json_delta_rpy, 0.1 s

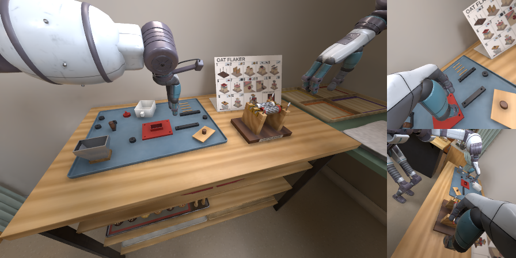R 675 -529 225, 0 -13 -99, 4 99 -13, 45, tips 22 25 153, 29 90 155, 6 91 154. L 746 18 134, 0 0 -100, -100 -5 0, 34, tips 21 -31 153, 30 -85 155, 6 -85 154. Camera 263 -9 400, 78 -8 -62, -11 -99 0

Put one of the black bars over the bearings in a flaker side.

{"right": {"position": {"x": 1.8, "y": -2.8, "z": -1.0}, "rotation": {"roll": 0.5, "pitch": -0.5, "yaw": -3.5}}, "left": {"position": {"x": 2.4, "y": -5.3, "z": -3.9}, "rotation": {"roll": 0.0, "pitch": 0.0, "yaw": 1.0}}}
